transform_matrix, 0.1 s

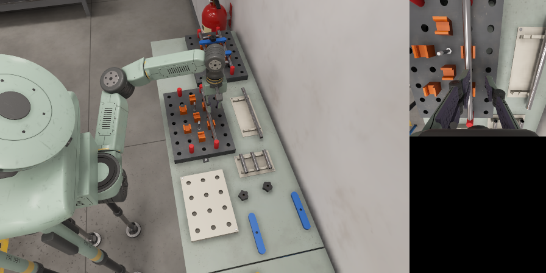R 647 286 108, 0 0 -100, 100 0 0, 28. Base. Camera 462 -431 1006, 11 54 -84, 98 -20 0
matrix: -0.001 1.000 0.001 0.647 1.000 0.001 -0.004 0.286 -0.004 0.001 -1.000 0.108; gripper: 0.028
base: 0.000 0.000 0.000

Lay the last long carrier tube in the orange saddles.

matrix: 0.000 1.000 0.001 0.696 1.000 0.000 -0.003 0.286 -0.003 0.001 -1.000 0.112; gripper: 0.031
